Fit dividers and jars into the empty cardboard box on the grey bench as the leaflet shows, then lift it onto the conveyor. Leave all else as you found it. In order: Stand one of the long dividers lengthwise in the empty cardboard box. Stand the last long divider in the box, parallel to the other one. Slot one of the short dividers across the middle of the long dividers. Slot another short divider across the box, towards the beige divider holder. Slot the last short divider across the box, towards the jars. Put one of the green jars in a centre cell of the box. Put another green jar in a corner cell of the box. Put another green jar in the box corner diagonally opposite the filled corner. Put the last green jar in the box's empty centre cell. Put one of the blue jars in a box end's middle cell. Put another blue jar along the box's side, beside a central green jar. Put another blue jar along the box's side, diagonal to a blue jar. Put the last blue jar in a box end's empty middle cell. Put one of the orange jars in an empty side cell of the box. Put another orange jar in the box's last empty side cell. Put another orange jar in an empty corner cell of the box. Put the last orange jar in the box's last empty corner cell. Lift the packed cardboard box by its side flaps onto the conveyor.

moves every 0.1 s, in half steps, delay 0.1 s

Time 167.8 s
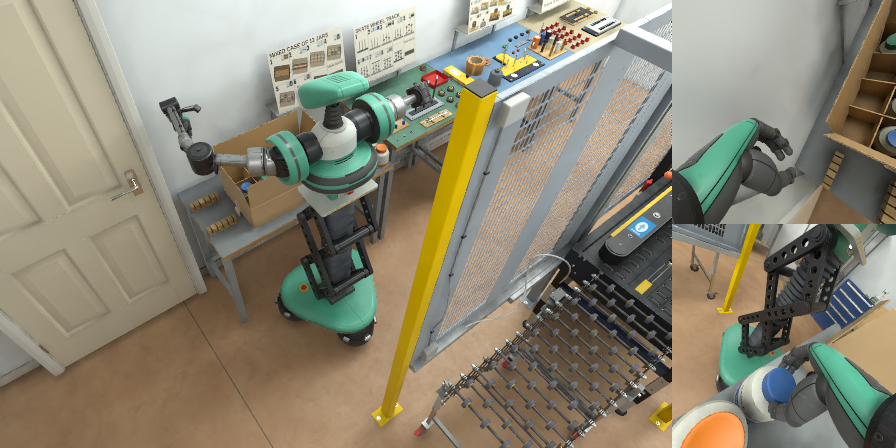C551 R541908701498600494458494409048t515517624i524580626m506579625r490540562l479540556e593808683 L338845655502597474509474404016t515469624i524438625m506437625r490460566l479461559e378798572

R494438498r500500497l500500498
R492442498
R494458498r500501497l500501498
R496476498
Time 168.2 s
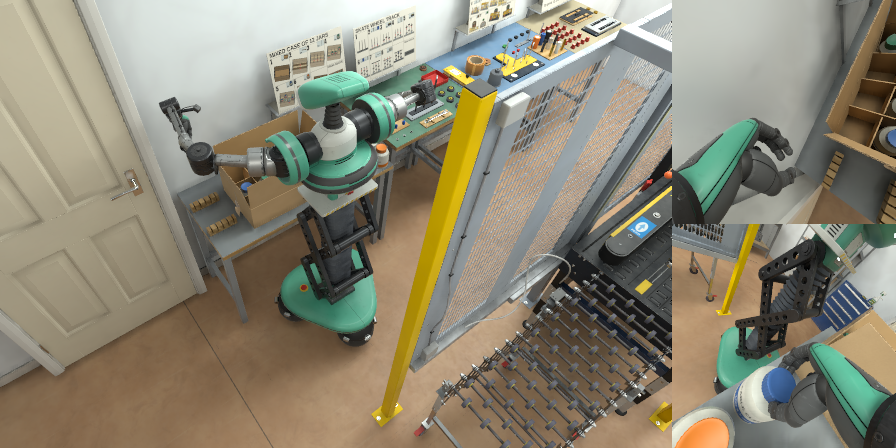C551 R540897700498600494458494409048t515517624i524580626m506579625r491540559l479540553e597803680 L338845655502597475509474404016t515469624i524438625m506437625r490460566l479461559e378798572

hold
R500498500498500502500r499501498l500501498
hold
hold
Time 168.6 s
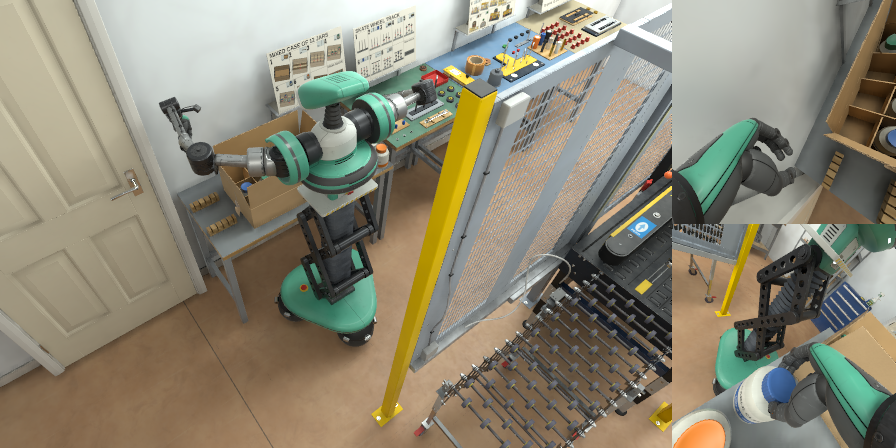C551 R540896700497600494458493409048t515517624i524580626m506579625r490542556l478542551e597803680 L338845655502597474509474404016t515469624i524438625m506437625r490460566l479461559e378798572

R494472496
R486442494
R476408489
R468386485
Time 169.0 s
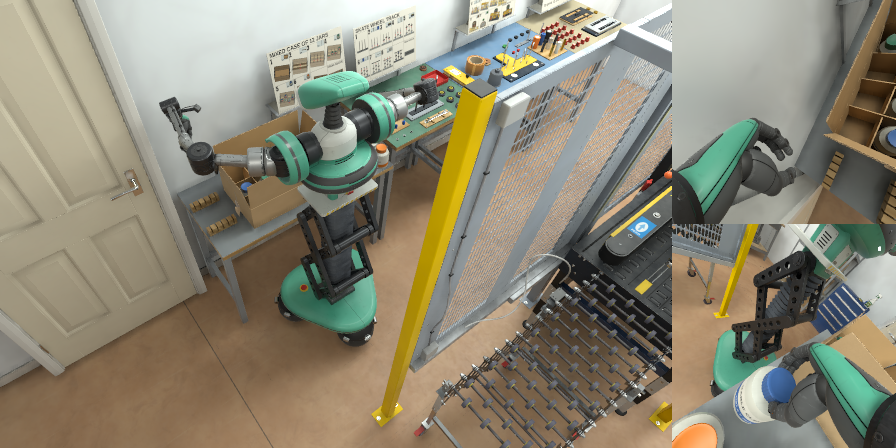C551 R537883699497600494458493409048t515517624i524580626m506579625r490542556l478542551e599799677 L338845655502597474509474404016t515469624i524438625m506437625r490460566l479461559e378798572

R458374483
R452374481
R447376479
R441378476
